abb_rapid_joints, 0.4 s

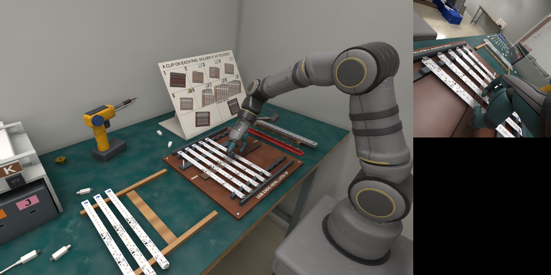R joints -1 19 -14 104 42 73 -119, 431 33 19, -4 0 -100, 1 100 0, 15, tips 14 19 91, 14 56 92, 6 38 54. Torso joints 378. Base. Camera 61 520 450, 62 -59 -52, -68 -74 2
MoveAbsJ [-1.2,19.2,-13.7,104.0,42.3,73.5,-119.0], vmax, fine, tool0;
g_MoveTo 14.8;
Set_thumb [14.1,19.4,91.1];
Set_index [14.3,56.1,92.0];
Set_middle [5.7,37.6,54.2];
Set_torso [378.1];
Set_base [0.0,0.0,0.0];

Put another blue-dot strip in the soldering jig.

MoveAbsJ [-10.4,14.4,-7.9,105.0,43.2,67.0,-105.7], vmax, fine, tool0;
g_MoveTo 8.9;
Set_thumb [14.1,23.1,91.0];
Set_index [13.9,55.7,91.8];
Set_middle [4.7,36.6,62.2];
Set_base [0.0,-0.1,0.0];
